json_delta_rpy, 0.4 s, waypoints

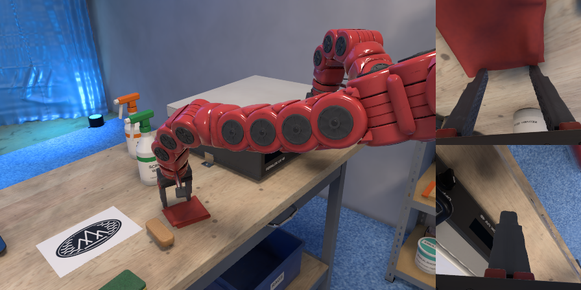R 558 -168 136, 16 0 -99, -76 64 -12, 0. L 759 184 17, 33 -20 -92, 40 91 -6, 55. Camera 121 629 553, 65 -62 -44, -71 -70 -5

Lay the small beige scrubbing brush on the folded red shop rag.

{"right": {"position": {"x": 0.6, "y": 0.1, "z": -0.1}}, "left": {"position": {"x": -2.3, "y": -3.0, "z": -3.9}, "rotation": {"roll": 0.1, "pitch": 0.0, "yaw": 1.2}, "grip": 0.73}}
